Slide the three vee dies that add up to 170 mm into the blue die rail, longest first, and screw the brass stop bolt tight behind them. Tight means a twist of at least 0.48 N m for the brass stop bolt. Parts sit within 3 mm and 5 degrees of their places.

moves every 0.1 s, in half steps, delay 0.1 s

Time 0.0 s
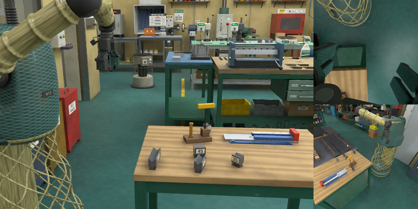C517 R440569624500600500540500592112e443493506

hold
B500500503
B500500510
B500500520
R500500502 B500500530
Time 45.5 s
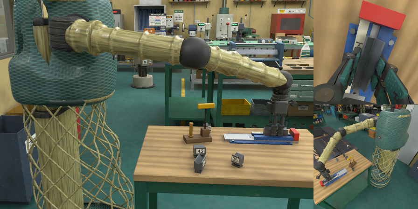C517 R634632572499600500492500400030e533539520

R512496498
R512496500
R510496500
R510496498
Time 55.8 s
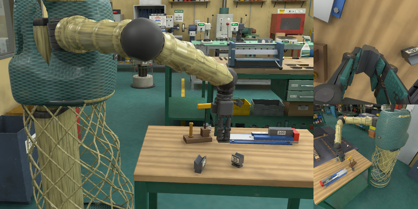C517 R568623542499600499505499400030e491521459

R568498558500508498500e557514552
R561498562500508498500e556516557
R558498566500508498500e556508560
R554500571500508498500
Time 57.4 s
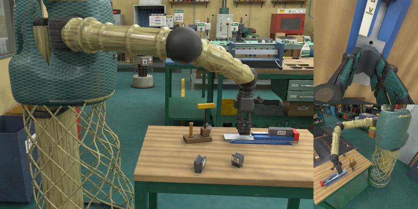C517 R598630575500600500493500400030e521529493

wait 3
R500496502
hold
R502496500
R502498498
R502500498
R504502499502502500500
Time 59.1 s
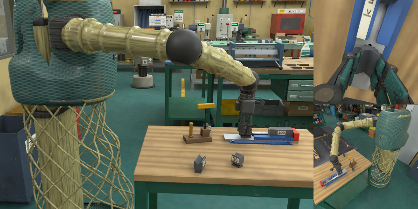C517 R599632575500600501492501400030e522530494

hold
hold
hold
R502498502
R506498501
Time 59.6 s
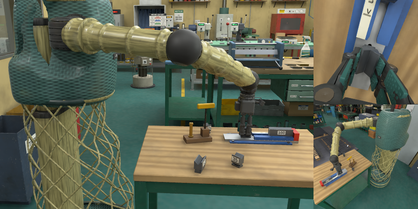C517 R599632575500600500492500400030e522531494

R510498500
R510498500
R510498500
R512498500
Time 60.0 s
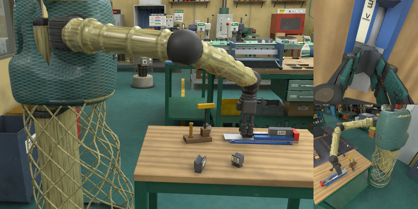C517 R601632575499600501492500400030e522531495

R512498500
R510498500
R510498500
R512498500
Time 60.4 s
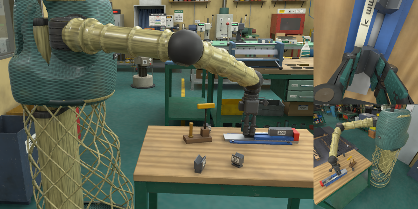C517 R604632574500600501492500400030e523531496

R512498500
R512500500
R512500500
R512500500
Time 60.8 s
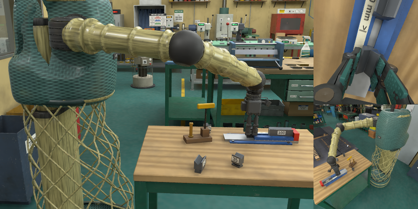C517 R606632574499600501492501400030e524532498

R510500500
R510500500
R512500500
R514500499
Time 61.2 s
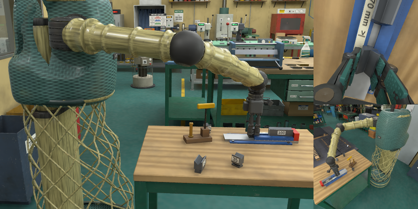C517 R609632574499600500492500400030e524532499

R512500500
R512500500
R512500500
R512500500
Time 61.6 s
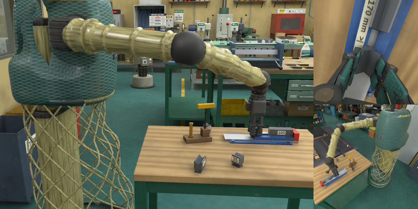C517 R611632574499600500492500400030e525532501

R510500500
R510500500
R512500500
R512500500
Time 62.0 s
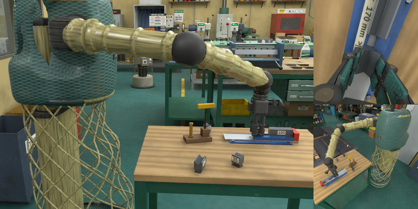C517 R614632574499600500492500400030e526533502

R512500500
R512500500
R512500500
R512500500
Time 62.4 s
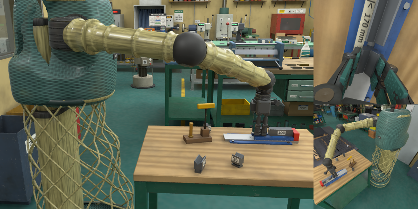C517 R616632573499600501492500400030e527533504

R512500500
R512500500
R510500500
R510500500
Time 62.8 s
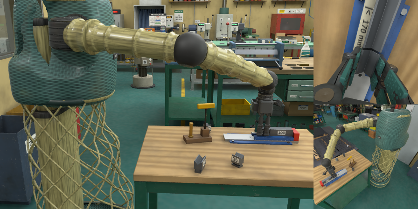C517 R619632573499600501492500400030e528534506

R508500500
R508500500
hold
R502500500500500500500
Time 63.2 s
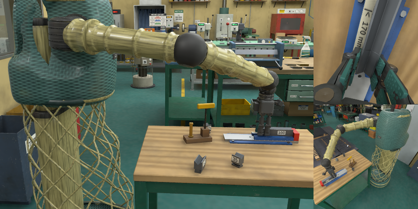C517 R619632573499600500492500400030e528534507

hold
hold
hold
R502500502
R500500500
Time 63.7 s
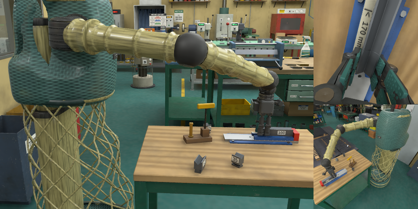C517 R619632573499600500492500400030e528534507

hold
hold
hold
R500498500
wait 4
R500500500500500500518
hold
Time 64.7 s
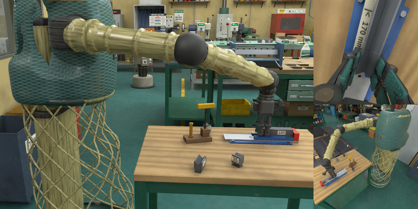C517 R619632573499600500492500400030e528534506

hold
hold
hold
hold
R500488500
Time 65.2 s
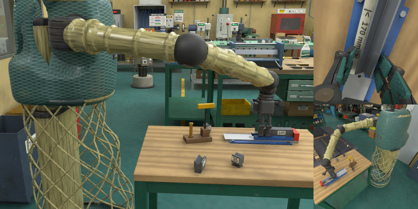C517 R619632573499600500492500400048e528534506

R502474500
R500454500
R494442503500498500500
R470440516500490500500
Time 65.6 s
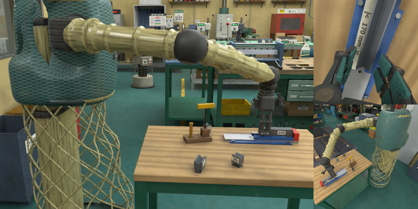C517 R619626573499600500492500400048e528531505

R444452529500482500500
R428472538500476500500
R421494544500472500500
R417504546500470502500
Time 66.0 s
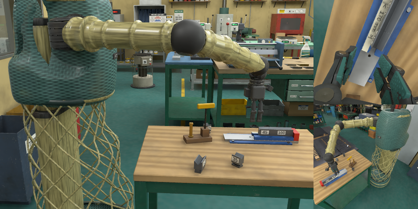C517 R607617579500600500507500400048e525524500

R419502546500470502500e493498487
R417500546500470502500
R415498545500472500500
R412500539500472500500
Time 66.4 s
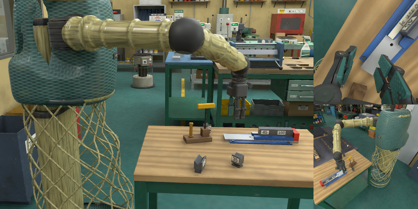C517 R590617589500600500529500404048e524522497

R410502531500472502500
R407506516500474502500e488498480
R405510502500476502500e482502469
R417514490500486502500e479508465
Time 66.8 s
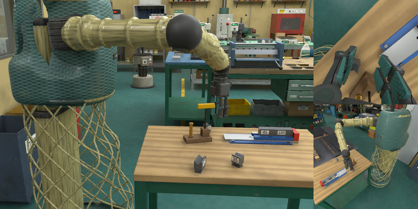C517 R571618595501600500547500412048e522520494

R435516482
R459522486
R476520490
R489514496
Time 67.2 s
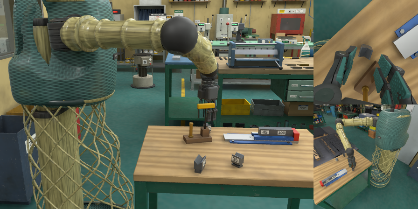C517 R558622592500600500550500414048e518521487

hold
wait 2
R498502502
R498506502
R498508502
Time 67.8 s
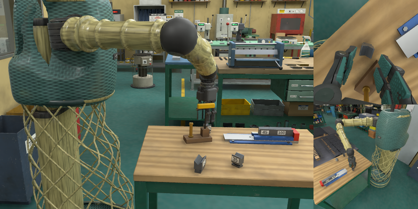C517 R557623591500600500550500414048e517522487

R498510502
R498512502
R498512500
R498512500
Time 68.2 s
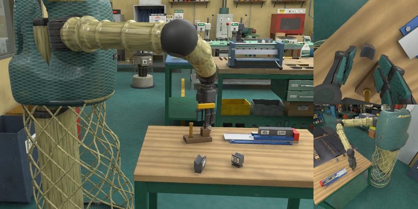C517 R557625592500600500550500414048e518523487

R496512503
R497510505498498498500
R498510502
R498510502500500500500
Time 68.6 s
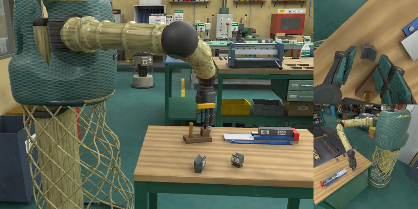C517 R557628592500600500551500414048e518524488

R500512500
R500512498
R500512500
R500510500
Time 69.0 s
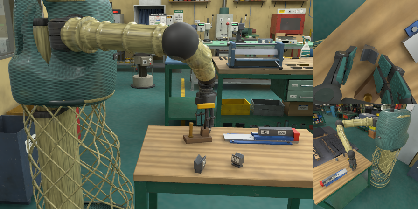C517 R557631592500600500551500414048e519525489

R500510500
R500510500
R500510500
R500510500
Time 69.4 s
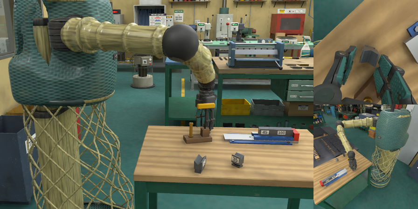C517 R557633592500600500551500414048e519527489

R500508500
hold
hold
hold
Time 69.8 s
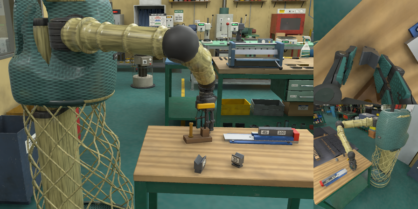C517 R557635592500600500551500414048e519528489

R498500500500500500460
R498500500500500500460
R500500500500500500460
R500500500500500500470
hold
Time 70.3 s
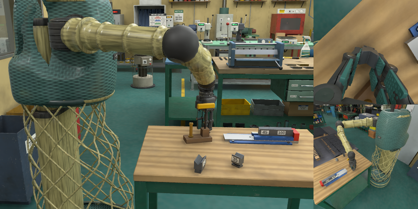C517 R557635592500600500551500414029e519528489

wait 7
R500490502
R505478503
R511466506
R522462508500502500500e503488506
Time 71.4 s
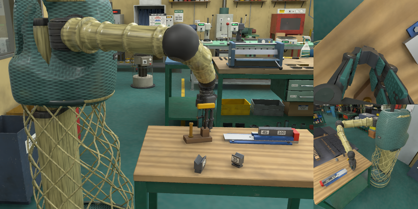C517 R557632592500600500551500414029e519526489

R543466512500508500500
R561476511500516500500
R570484505500524500500
R570490493500530498500
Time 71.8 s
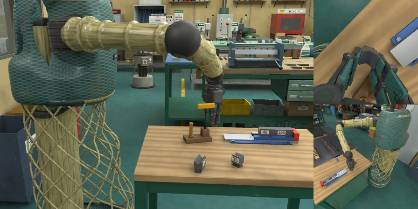C517 R567626594499600500543500410029e521524492

R565492477500534498500
R563494468500534498500
R561496460500532498500e497506493
R561498456500532498500e495508493
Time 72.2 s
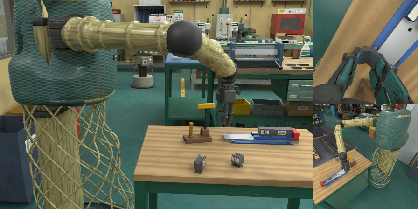C517 R582625589500600500520500402029e522524494

R558500454500534498500e495510493
R556500455500532500500e497506494
R547508460500522500500
R537514469500514498500
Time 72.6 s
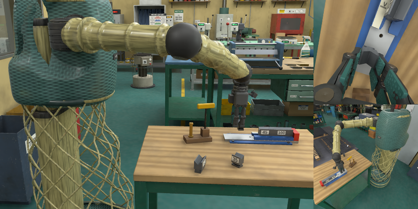C517 R594625579499600500497500400029e521526493

R525514481
R510520490
R503512495
R502504500
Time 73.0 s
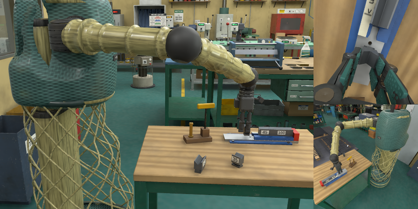C517 R598629575500600500493500400029e521528493

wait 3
R498498500
hold
R500498502
hold
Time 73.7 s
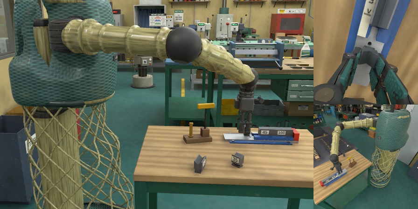C517 R598630575500600500493500400029e521529493

R502500502
hold
R504500499
R504502499
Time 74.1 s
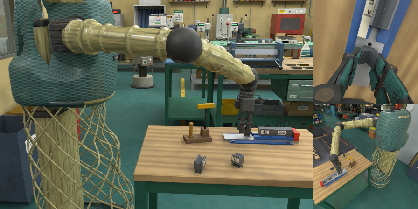C517 R599630575500600500493500400029e522529493

R502504502
R500506502
hold
R500502500
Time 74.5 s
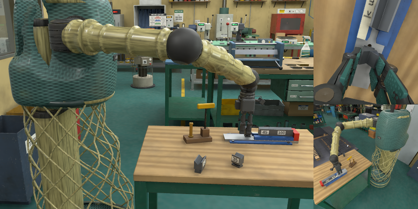C517 R599631575500600500493500400029e522530494

hold
R498500502
hold
hold
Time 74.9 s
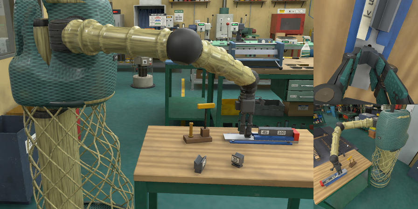C517 R599632575500600500493500400029e522530494

R500500500
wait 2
R502500500
R504500499
R506500499
R508500500
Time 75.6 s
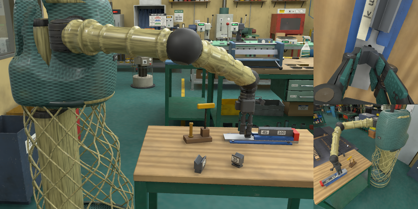C517 R600632575500600500493500400029e522530494

R510500500
R510500500
R512500498
R512500498
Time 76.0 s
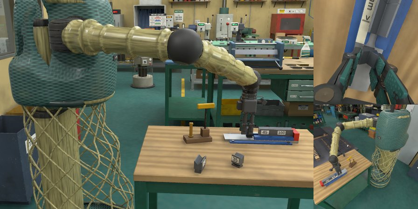C517 R602632575500600500493500400029e523530495

R512500500
R510500500
R510500500
R512500500
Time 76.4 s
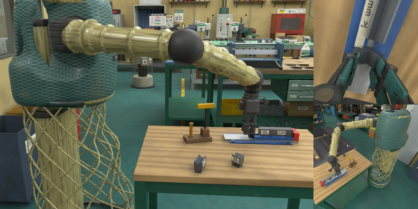C517 R604632574500600500493500400029e523531497

R512500500
R512500500
R510500500
R510500500
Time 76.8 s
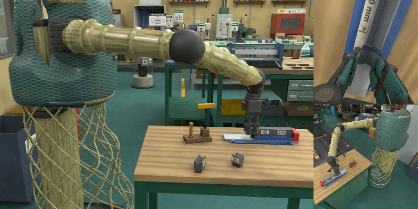C517 R607632574500600500493500400029e524531498

R510500500
R510500500
R510500500
R508500498
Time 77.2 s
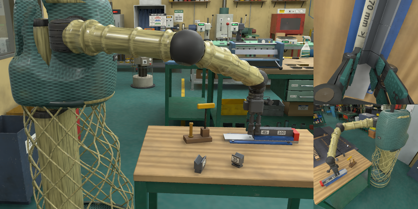C517 R609632574500600500493500400029e525531499

R510500498
hold
R502500500500500500500
hold
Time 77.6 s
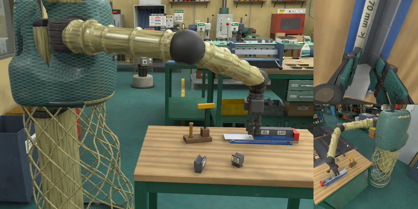C517 R609632574500600500493500400029e525532500

hold
hold
hold
R500498500
hold
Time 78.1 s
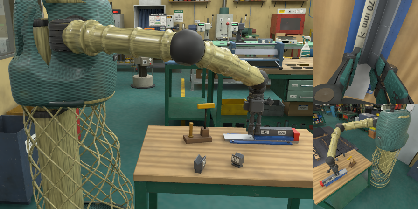C517 R609632574500600500493500400029e525531499

hold
hold
R500500502500500500517
hold
hold
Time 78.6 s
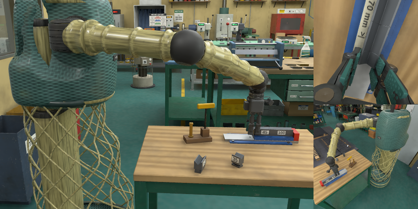C517 R609632574500600500493500400034e525531499

R500500500
hold
hold
R500488500
R500472498
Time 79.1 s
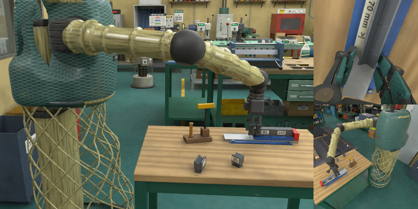C517 R609631574500600500493500400046e525531499

R502452500
R500438500
R490428502500498500500
R480422502500494500500
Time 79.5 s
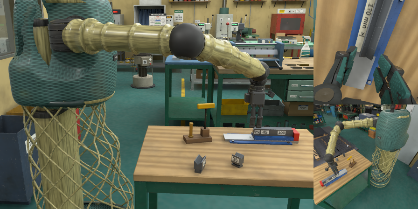C517 R609621574500600500493500400046e524526498

R461424499500492500500
R445430498500490500500
R437436502500488502500
R435440502500486502500
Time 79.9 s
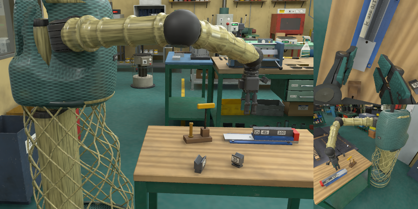C517 R600605574501600500499500400046e520516491

R431446499498488502500
R422452497498488502500
R416460496500488502500
R410470497500488502500
